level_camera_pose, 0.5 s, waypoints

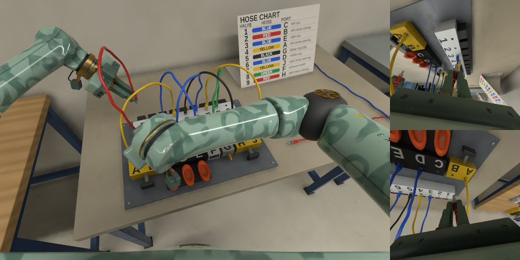R -129 402 256, -38 78 49, -70 10 -70, 11. L -202 396 433, 63 77 1, 14 -12 98, 11. Base. Head 0 53. Camera 581, 0 80 60, 100 0 0
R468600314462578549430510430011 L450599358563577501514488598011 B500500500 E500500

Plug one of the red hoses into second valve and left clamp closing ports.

R465622320449570549431500428000 L458617359569571486521499598000
